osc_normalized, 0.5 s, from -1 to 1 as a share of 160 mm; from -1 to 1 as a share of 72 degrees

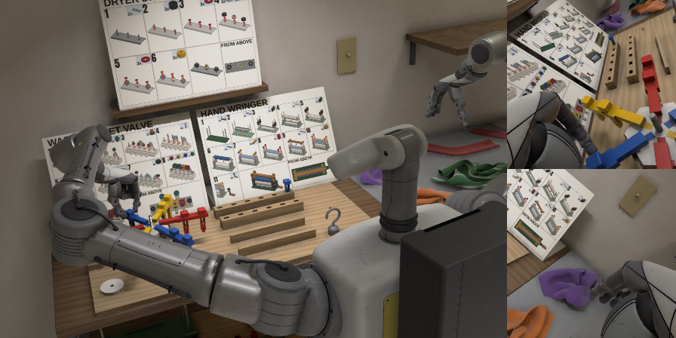R 460 -513 250, 0 0 -100, 100 0 0, 104, tips 9 -10 133, 25 112 135, 7 113 135, -11 113 131. L 711 332 120, -3 -4 -100, -39 92 -3, 10, tips 16 -32 134, 17 -68 135, 7 -49 68, -11 -46 60. Base. Camera -627 596 826, 82 -39 -42, -46 -89 -8

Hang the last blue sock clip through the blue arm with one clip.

[0.001, 0.002, 0.001, 0.000, 0.000, 0.000, -1.00, 0.000, 0.000, 0.000, 0.000, 0.000, 0.000, 0.000, 0.000, 0.000, 0.000, 0.000, 0.000, 0.004, -0.096, 0.381, 0.002, -0.006, 0.028, 0.75, 0.000, 0.000, 0.000, 0.006, -0.004, -0.001, -0.006, 0.005, 0.043, 0.000, 0.008, 0.058, 0.000, 0.000, 0.000]
